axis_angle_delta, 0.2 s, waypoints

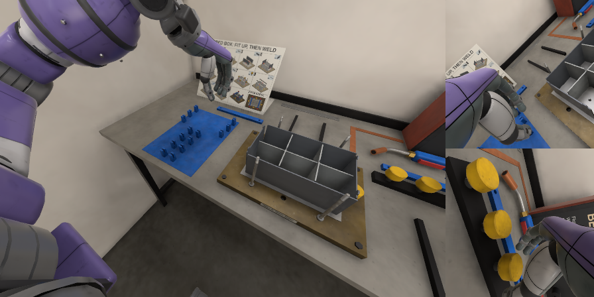R 678 -415 61, 18 -53 -83, 94 35 -1, 64, tips 14 7 124, 24 86 126, 7 86 125, -10 40 66. L 489 250 250, 1 0 -100, -96 29 -1, 21, tips 15 -28 124, 21 -65 125, 3 -65 125, -12 -65 121. Base. Camera 173 42 431, 60 36 -71, 52 -85 0

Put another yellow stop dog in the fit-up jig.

right position: 0.0 0.1 -1.1; rotation: -0.52 -0.84 -0.15 0.2; gripper: 6.1; thumb: 0.1 0.2 0.0; index: 0.0 -0.2 0.0; middle: 0.0 -0.2 0.0; ring: 0.0 0.0 0.0
left position: 0.1 0.0 -0.1; gripper: 2.2; thumb: 0.0 0.0 0.0; ring: 0.0 0.0 0.0
base: 0.0 0.0 0.0
